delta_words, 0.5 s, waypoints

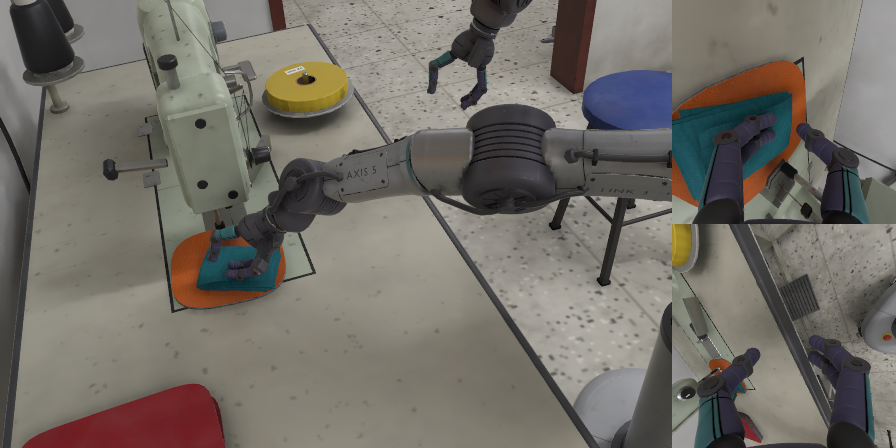R 114 482 849, -42 91 4, 90 42 -9, 39, tips 0 -25 96, 8 25 97, -8 25 97. L -195 561 616, -74 67 7, -66 -74 6, 16, tips 0 16 96, 8 -12 96, -8 -12 96. Camera 594, -6 64 77, 100 10 0

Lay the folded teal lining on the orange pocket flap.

R right 0 open 1t500500500i500500500m500500500 L right 1 up 3 near 1 tipaway 0 open 9t500500500i500491502m500491502
